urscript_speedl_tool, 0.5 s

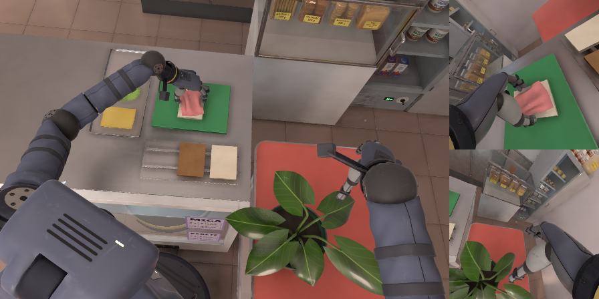R 316 660 260, 0 100 0, 52 0 85, 96, tips 15 -12 123, 21 106 124, 4 106 125, -13 107 122, -28 104 102. L -40 1029 663, 1 100 0, -98 1 -19, 68, tips 15 -5 124, 24 -89 125, 6 -88 125, -10 -40 66, -22 -39 59. Base. Camera 1072, 7 91 42, 100 -7 0

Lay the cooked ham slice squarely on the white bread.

speedl(in_tool([0.000, 0.000, 0.000, 0.00, 0.00, 0.00]), a=5) # right
rq_move(0) # right
set_thumb([0.000, 0.000, 0.000]) # right
set_index([0.000, 0.000, 0.000]) # right
set_middle([0.000, 0.000, 0.000]) # right
set_ring([0.000, 0.000, 0.000]) # right
set_little([0.000, 0.000, 0.000]) # right
speedl(in_tool([-0.001, 0.001, 0.011, 0.00, 0.00, -0.01]), a=5) # left
rq_move(82) # left
set_thumb([0.000, 0.003, -0.002]) # left
set_index([0.000, 0.005, -0.002]) # left
set_middle([0.000, 0.001, 0.000]) # left
set_ring([0.000, 0.000, 0.002]) # left
set_little([0.000, 0.000, 0.003]) # left
set_base([0.000, 0.000, 0.000])
